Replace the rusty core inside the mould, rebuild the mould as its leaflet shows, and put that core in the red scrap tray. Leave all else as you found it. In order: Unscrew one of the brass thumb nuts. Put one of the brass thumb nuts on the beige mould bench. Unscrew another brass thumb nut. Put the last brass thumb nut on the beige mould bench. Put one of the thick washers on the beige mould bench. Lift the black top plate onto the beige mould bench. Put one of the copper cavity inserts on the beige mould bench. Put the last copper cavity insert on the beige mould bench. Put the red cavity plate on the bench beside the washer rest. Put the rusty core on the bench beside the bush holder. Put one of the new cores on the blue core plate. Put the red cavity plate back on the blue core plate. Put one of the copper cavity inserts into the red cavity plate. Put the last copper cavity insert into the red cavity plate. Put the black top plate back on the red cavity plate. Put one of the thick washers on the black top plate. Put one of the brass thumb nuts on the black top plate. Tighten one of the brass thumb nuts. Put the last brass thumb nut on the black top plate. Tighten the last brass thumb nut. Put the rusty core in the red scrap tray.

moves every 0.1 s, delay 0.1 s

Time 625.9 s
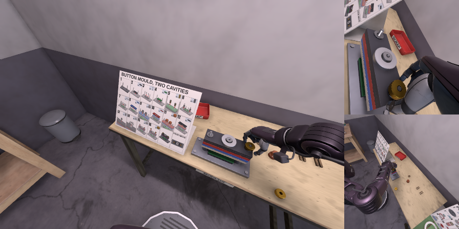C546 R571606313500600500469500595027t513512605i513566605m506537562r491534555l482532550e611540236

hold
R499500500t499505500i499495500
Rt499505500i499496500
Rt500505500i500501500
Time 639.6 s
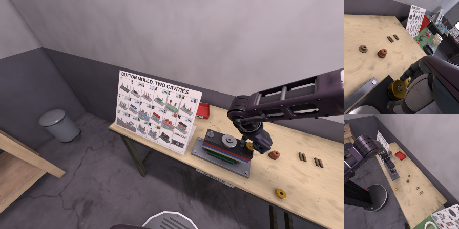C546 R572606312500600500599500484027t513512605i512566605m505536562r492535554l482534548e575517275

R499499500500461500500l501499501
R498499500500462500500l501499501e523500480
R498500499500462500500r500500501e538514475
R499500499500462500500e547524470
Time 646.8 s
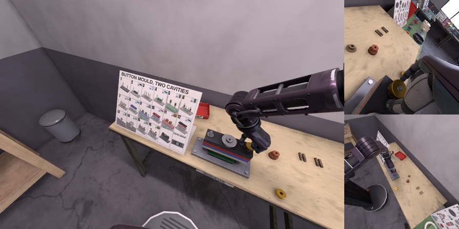C546 R571607312500600500591500458026t514513605i512566605m505536557r491535550l482534545e574520278

R499499500500488500500m500500504r500500503l500500502
R499499500500475500500r500501503l501500501
R499499499500464500500r500500502l501500501
R499499498500461500500l500500501
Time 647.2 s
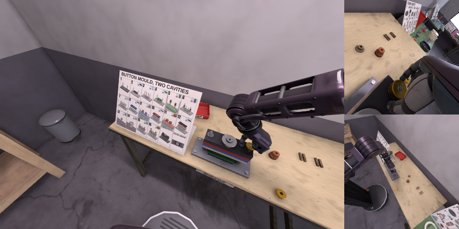C546 R571606312500600500597500477027t513512605i513566605m505536562r492535554l482533548e575519277

R500499498500461500500l500500501e511489484
R500500499500461500500r500500501l500500501
R499500500500461500500
R498500500500461500500e532508476
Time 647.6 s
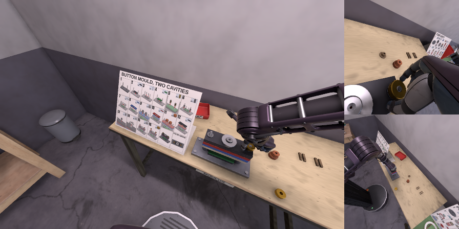C546 R572607312500600500596500529027t513512605i513566605m505536562r492534555l482533550e579515271

R499499500500462500500e543521470
R500500500501462500500e549530465
R500500500501462500500e545533462
R499499500501461500500e541534461
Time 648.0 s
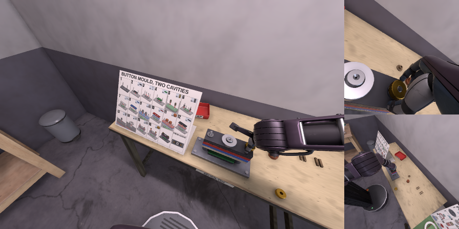C546 R572606313500600500569500572027t513512605i513566605m505536562r492534555l482533550e593521261

R498499500500461500500e535534460
R499499500500462500500e529532461
R500500500500462500500e523531464
R500500500500461500500e518527468
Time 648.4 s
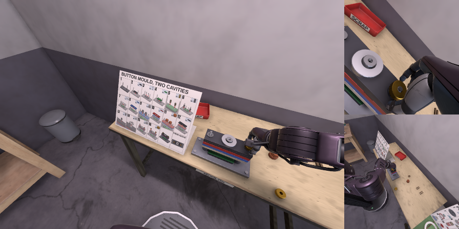C546 R571606313500600500525500597027t513512605i513566605m505536562r492534555l482533550e606533246

R499500499500461500500e512520475
R499500499500462501500
R499499500500472501500
hold
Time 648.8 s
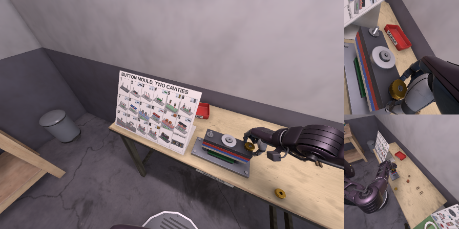C546 R571607313500600500475500597027t513512605i513566605m505536562r492534555l482533550e611541237

hold
Rt500504500i500496500
Rt500505500i500495500
Rt500505500i500495500
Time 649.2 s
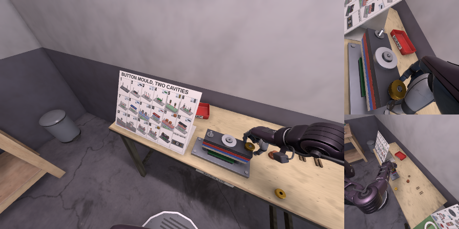C546 R571606313500600500469500595024t513514605i513564605m505536562r492534555l482533550e611540237

Rt500505500i500495500
Rt500505500i500495500
Rt500505500i500499500
Rt500501500i500498500
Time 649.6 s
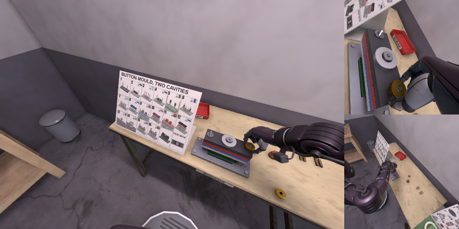C546 R571606313500600500469500595017t513520605i513561606m505536562r492534555l482533550e611540237

Rt500507498i501491498r500500499
Rt501515496i502483495m500500498r500500497l500500498
Rt502520493i503477492m500500497l501500498
Rt502520494i503478493r500500498
Rm500500497r500500498l501500498
Rt502520494r500500498
Rm500500497r500500498l500500498
hold
Rm500500497r500500498l500500498
R499500500500504500500
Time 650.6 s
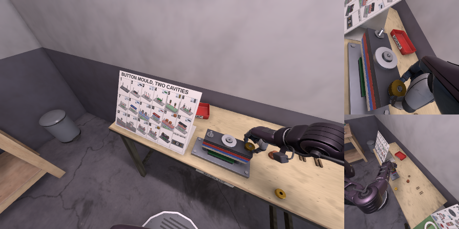C546 R571607313500600500469500595014t513521604i513559605m506536556r492534550l482533546e611540237

R499500500500515500500
R499500500501525500500m500501499r500501498l500501499
R499500499501531499500
R499500500500532499500
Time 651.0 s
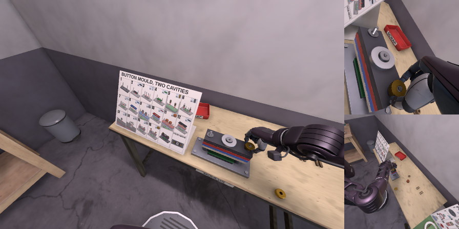C546 R571607313499600500485500599014t512521604i513559605m506536554r492534549l482533544e611541237

R499500500500532500500
R499500500500532500500
R499500499500532500500e492497523
R498500499500533500500e488491527
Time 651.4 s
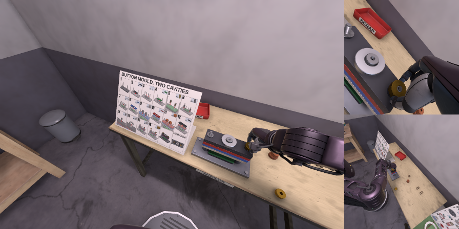C546 R572607313500600500527500596015t512521604i513559605m506537554r492535548l482534544e610543243

R498500499500532500500e483482530
R498500499500532500500t505520494m500501499r500501499l500501499e478474532
R499500499500532500500e473468533
R499499499500530499500t508520494e472470530
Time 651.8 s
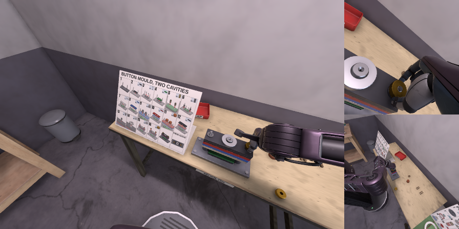C546 R572606313500600501564500577014t509521604i514559605m506537553r492535547l482534543e604537253

R499499499499523499500e477478522
R499500499499515500500e483485514
R499499499500497500500t510521493e503502497
R499499499
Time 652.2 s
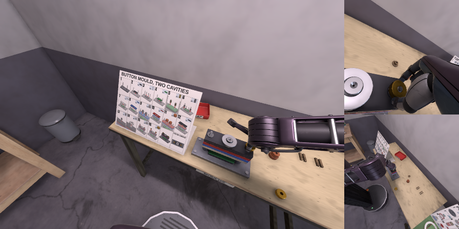C546 R572606312500600500584500554015t509521604i514559605m506538553r492536547l482535543e596528262

hold
hold
R498499500500501500500
Rt509525491i502476491
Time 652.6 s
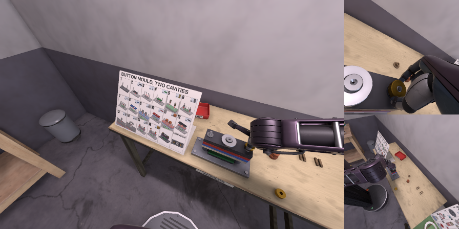C546 R572606313500600500580499559015t511521604i514559605m506538553r492536547l482535543e598530261

Rt510530488i504470488
Rt510531487i504470487
Rt509532487
hold
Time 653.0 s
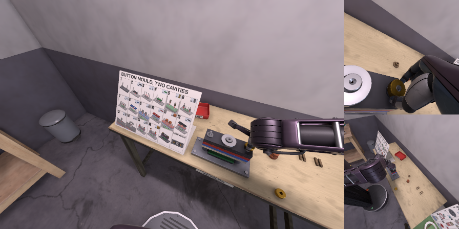C546 R572606312500600500581500559014t513521604i512558605m506538553r492536547l482535543e597530261

R497500502500502500500
R496500502500503500500e494494504
R497500502501504500500
R497500502501504500500e492491506
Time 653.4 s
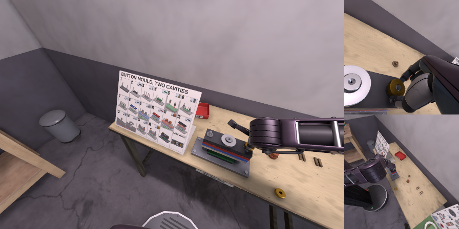C546 R572606312500600500582500557014t513522604i514558605m506538553r492536547l482535543e597529262

R497500502500505500500
R497499503500505500500e491490506
R497500503500505500500
R497500502500504500500e491491505
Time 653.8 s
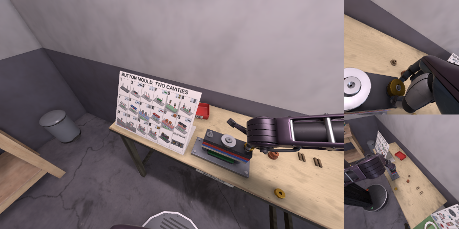C546 R572607312500600500585499552014t511522604i514558605m506538553r492536547l482535543e594526264

R497500502500504500500t511531487i504470487
R497500502500504500500e490491505
R497500502500505500500
R497499502500505500500e490492505
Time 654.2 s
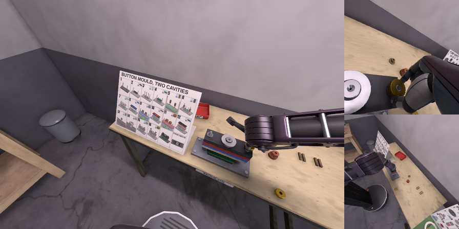C546 R572607312500600500588499547014t511522604i512558605m506538553r492536547l482535543e591523265

R498499502501505500500
R498499502501505500500
R497499502501505500500e494496504
R497500502500505500500t513531486i506471488
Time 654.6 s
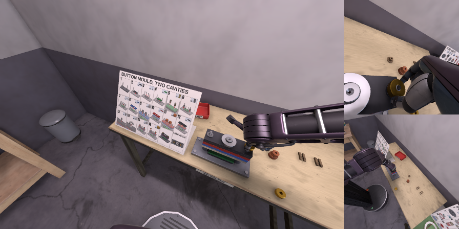C546 R572606312500600501591499542014t510522604i512558605m506538553r492536547l482535543e589521267

hold
hold
hold
R498499502500502500500e496497502
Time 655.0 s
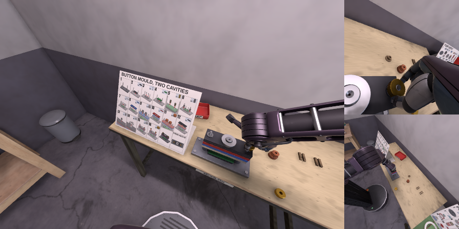C546 R572607312501600500592499538014t511522604i512558605m506538553r492536547l482535543e587520268

R498499503500504500500
R498499503501505500500
R498499502501506500500
R498499502501505500500
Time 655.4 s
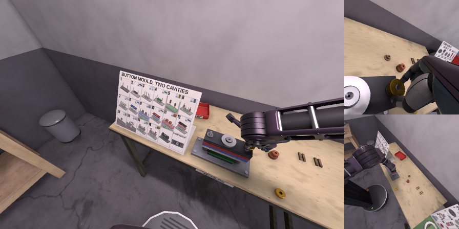C546 R572607312501600500594499535014t511522604i512558605m506538553r492536547l482535543e586520268

R498499502500505500500e492495503
R498499502500505500500
R498499502500505500500e489492504
hold
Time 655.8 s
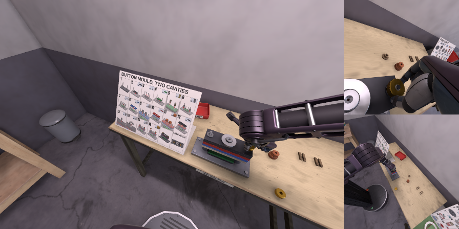C546 R572606312501600500595499530014t511522604i512558605m506538553r492536547l482535543e584518269

R498498504501502500500
hold
hold
hold
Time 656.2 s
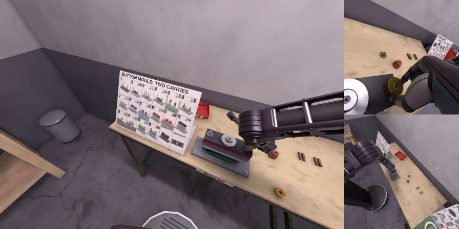C546 R572607311500600500596500526012t514523604i512556605m506538553r492536547l482535543e583517270

R499500502500500500500
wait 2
Rt507529487
Rt506526489i505476490
Rt503512497i502489497
Rt500499500i500501500
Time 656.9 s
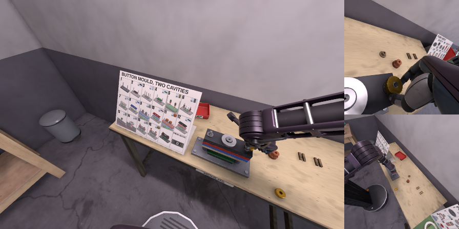C546 R572607310501600500596500527011t515523604i512555605m506538553r492536547l482535543e583517270

Rt500498500i500502500
Rt501497500i500504500
Rt501490500i500509500m500499503r500499502l500499501
Rt500490500i500510500m500500505r500499505l500498505
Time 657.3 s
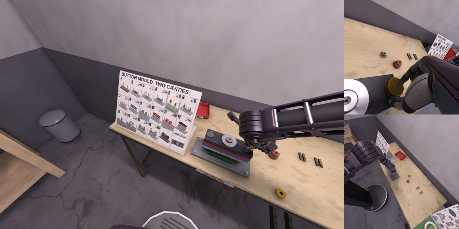C546 R572607311500600500596500526017t514519604i512559605m506538553r492536547l482535543e583517269

Rt499493500i501505500m500500505r500499504l500499504
Rt499499500m500500505
Rt499501500i500499500m500499504r500500502l500500501
Rm500499504l500500501
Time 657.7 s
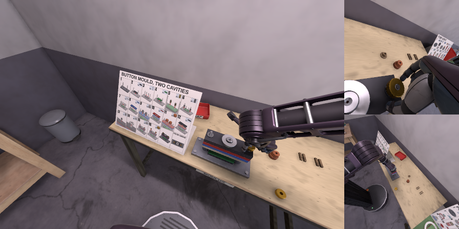C546 R572607311500600500596500526029t514511604i513567605m506538558r492534551l482533547e583517269

Rl500500501
Rr500499503l501499503
hold
hold
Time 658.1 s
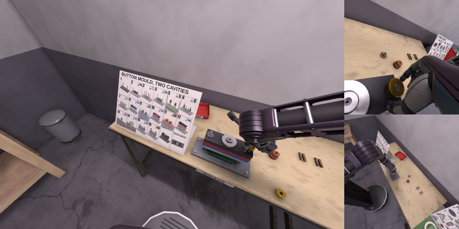C546 R572607311500600500596500526027t513512604i512567605m506536562r492534554l482533549e583517269

R497496502
R497492503
R498487502501500500500
R501485499
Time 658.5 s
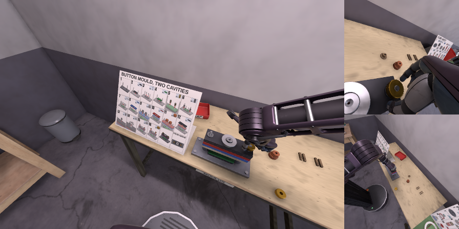C546 R572605312500600500596500527027t513512604i512567605m506536562r492533555l482532550e583517269

R506486493500498500500
R512488487500494500500
R518494481500489500500
R522500477500485500500
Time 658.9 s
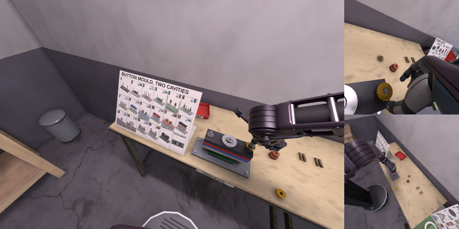C546 R575600309500600501595500531027t513512604i512567605m506536562r492533555l482532550e585514263

R524506475500482499500
R524509474500481499500t499499500i500501500e537519454
R523514475500480499500e543534448
R523519475500480500500e544547442
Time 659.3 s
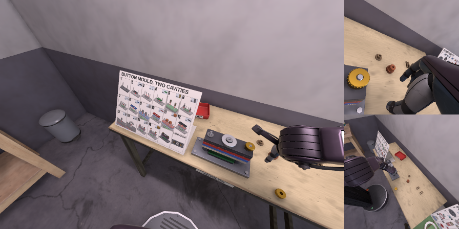C546 R585602300500600501585499553028t513511604i512567605m506536562r492533555l482532550e597516249

R523523477500480500500
R521526478500480500500
R519529480500480499500
R517530482500480499500i500501500
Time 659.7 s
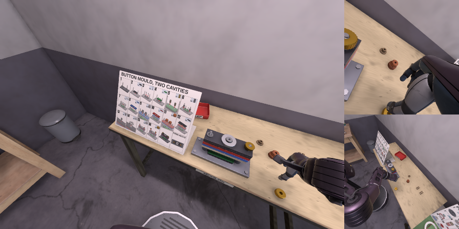C546 R593611291500600501568500573029t512511604i512567605m506536562r492533555l482532550e611534227

R514531485500481500500e504543455
R512530488500482500500e501536462
R509528490500484500500
R507525491500486499500t500499500e498520479
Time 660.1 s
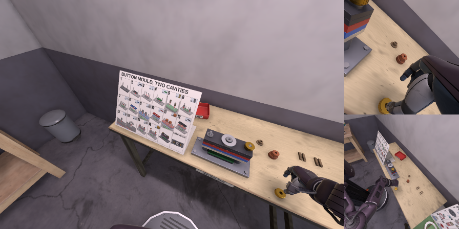C546 R599624286500600500548500588029t512511604i512568605m506537562r492533555l482532550e613551210

R504522493500489500500
R503518495500493500500
R502513498
R501510499500499500500
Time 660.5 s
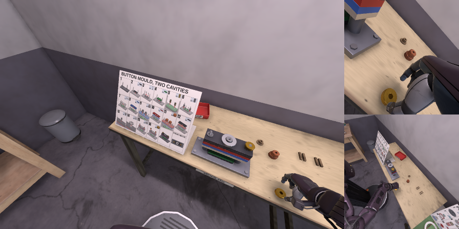C546 R601631283500600500536500593030t512510604i512568605m506537562r492533555l482532550e612556205

R500506500
hold
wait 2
R499501499
R501504499
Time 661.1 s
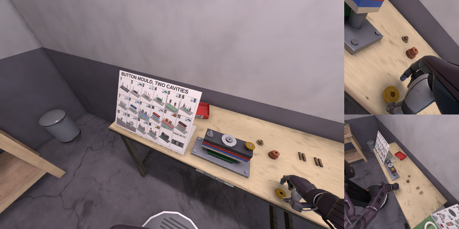C546 R601633283500600500535500594030t512510604i512568605m506537562r492533555l482532550e613556205

R501507498
R501509499
R500510499
R500511500
